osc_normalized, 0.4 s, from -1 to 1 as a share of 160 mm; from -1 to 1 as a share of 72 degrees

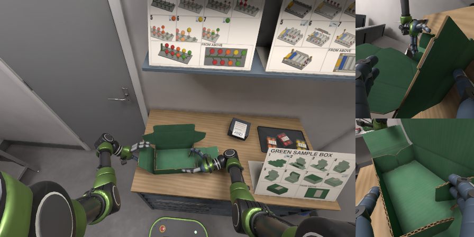R 466 -27 950, 31 88 -35, 94 -35 -6, 119, tips 0 -69 146, 12 65 147, -12 69 146. L 463 205 999, 9 -99 -11, -33 8 -94, 126, tips 0 76 144, 12 -69 147, -12 -69 147. Base. Head 5 53. Camera 102 7 1832, 60 5 -80, 8 -100 0

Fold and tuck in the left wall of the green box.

[0.002, 0.000, -0.001, 0.000, 0.000, 0.000, -0.64, 0.000, 0.000, 0.000, 0.000, 0.000, 0.000, 0.000, 0.000, 0.000, 0.103, 0.001, -0.055, -0.013, 0.188, -0.008, -1.00, 0.000, 0.002, 0.005, 0.000, -0.016, 0.000, 0.000, -0.013, 0.000, 0.000, 0.000, 0.000, 0.000, 0.000]
